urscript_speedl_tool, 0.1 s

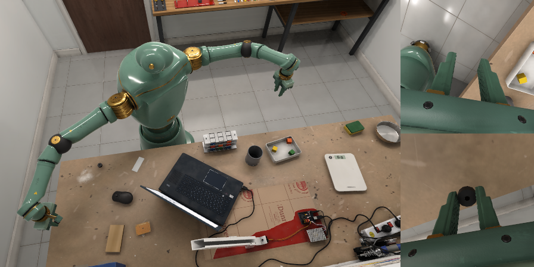R -681 1216 266, 0 100 0, -1 0 -100, 23. L 442 1056 934, 0 100 0, 45 0 -89, 31. Base. Camera 2036, 0 85 53, 100 0 0

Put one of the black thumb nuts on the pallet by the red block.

speedl(in_tool([0.007, -0.007, -0.108, 0.00, 0.00, 0.00]), a=5) # right
rq_move(255) # right
speedl(in_tool([0.000, 0.000, 0.000, 0.00, 0.00, 0.00]), a=5) # left
rq_move(184) # left
set_base([0.000, 0.000, 0.00])
